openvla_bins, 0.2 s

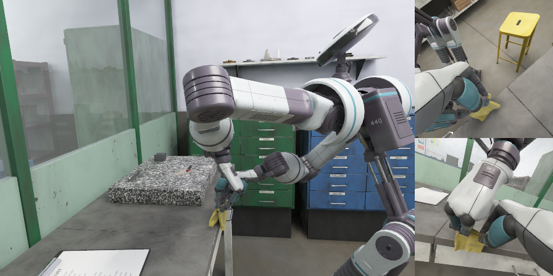R 78 260 1200, -41 91 5, -87 -40 29, 0, tips 22 49 153, 26 69 155, 9 56 78. L 55 264 1137, -37 90 22, -86 -42 29, 0, tips 22 -47 153, 25 -67 154, 9 -56 79. Camera 1401, -4 -98 -19

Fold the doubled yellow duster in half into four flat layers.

134 132 128 128 126 124 1 128 128 128 128 128 128 128 128 128 136 135 127 129 126 123 1 128 128 128 128 128 128 128 128 128
